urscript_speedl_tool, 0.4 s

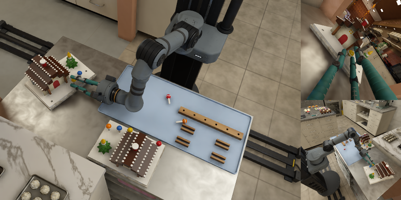R -260 949 665, -90 15 41, -14 -99 5, 32. Base. Camera 1008, 7 85 52, 100 -8 0

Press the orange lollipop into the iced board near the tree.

speedl(in_tool([0.001, -0.002, -0.012, 0.00, 0.00, 0.00]), a=5)
rq_move(192)
set_base([0.000, 0.000, 0.000])
